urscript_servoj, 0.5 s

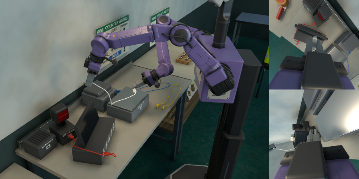R joints 110 25 54 131 -129 -90 -147, 484 -37 199, 84 14 -52, -41 -45 -79, 3. L joints 141 -7 -10 65 29 -67 21, 676 251 377, 34 5 -94, 13 -99 0, 16. Torso joints 845. Base. Camera 370 1299 992, 7 -85 -52, -100 -9 1
servoj([1.9165, 0.4417, 0.9429, 2.2857, -2.2563, -1.5703, -2.5582]) # right
rq_move(246) # right
servoj([2.4677, -0.1252, -0.1670, 1.1346, 0.5131, -1.1776, 0.3611]) # left
rq_move(212) # left
set_torso([0.845])
set_base([0.000, 0.000, 0.0000])

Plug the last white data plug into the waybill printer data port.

servoj([1.9156, 0.4369, 0.9455, 2.2841, -2.2512, -1.5750, -2.5564]) # right
rq_move(255) # right
servoj([2.4713, -0.1216, -0.1673, 1.1413, 0.5122, -1.1724, 0.3550]) # left
rq_move(255) # left
set_base([0.007, -0.001, -0.2014])
